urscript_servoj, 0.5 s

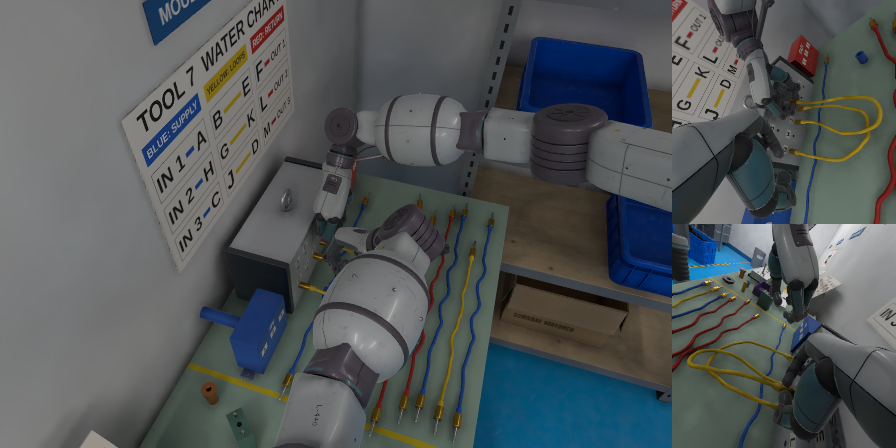R joints 77 23 -83 36 120 -78 -100, 806 -186 94, 0 3 -100, -24 97 3, 1, tips 25 41 133, 27 70 135, 9 56 78. L joints 72 20 -87 97 24 -82 49, 690 -60 145, 16 37 -91, -92 40 0, 12, tips 24 -35 133, 26 -81 136, 9 -55 93. Torso joints 569. Base. Camera 317 416 961, 43 -53 -73, -78 -62 0
servoj([1.3465, 0.3983, -1.4494, 0.6289, 2.0879, -1.3682, -1.7495]) # right
rq_move(252) # right
set_thumb([0.025, 0.041, 0.133]) # right
set_index([0.027, 0.070, 0.135]) # right
set_middle([0.009, 0.056, 0.078]) # right
servoj([1.2614, 0.3519, -1.5160, 1.6960, 0.4166, -1.4388, 0.8555]) # left
rq_move(229) # left
set_thumb([0.024, -0.035, 0.133]) # left
set_index([0.026, -0.081, 0.136]) # left
set_middle([0.009, -0.055, 0.093]) # left
set_torso([0.569])
set_base([0.000, 0.000, 0.0000])

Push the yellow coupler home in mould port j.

servoj([1.3292, 0.4974, -1.4215, 0.8244, 2.0398, -1.2305, -1.7984]) # right
rq_move(255) # right
set_index([0.028, 0.070, 0.135]) # right
servoj([1.2611, 0.3525, -1.5159, 1.6946, 0.4171, -1.4368, 0.8548]) # left
rq_move(228) # left
set_index([0.025, -0.081, 0.136]) # left
set_base([0.000, 0.000, -0.0002])
